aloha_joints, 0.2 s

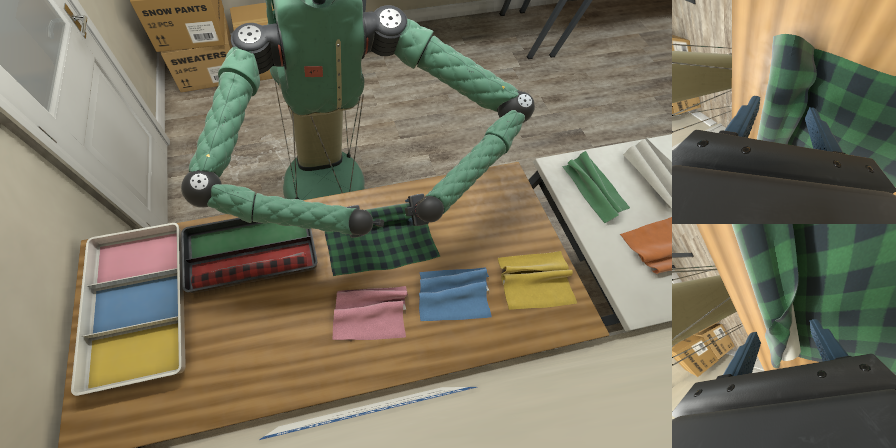R joints 83 28 -100 102 -72 86 -18, 635 1 68, -47 0 -88, 88 0 -47, 70. L joints 75 51 -89 108 100 -97 148, 637 240 67, -46 0 -89, 89 1 -46, 65. Torso joints 682. Base. Camera 1195 -181 1272, -42 9 -90, 20 98 1
[1.306, 0.886, -1.560, 1.883, 1.744, -1.686, 2.592, 0.59, 1.451, 0.486, -1.745, 1.774, -1.263, 1.506, -0.323, 0.64, 0.682, 0.000, 0.000, 0.000]

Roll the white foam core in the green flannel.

[1.307, 0.916, -1.556, 1.948, 1.664, -1.633, 2.619, 0.55, 1.451, 0.486, -1.745, 1.775, -1.263, 1.506, -0.322, 0.64, 0.682, 0.000, 0.000, 0.000]
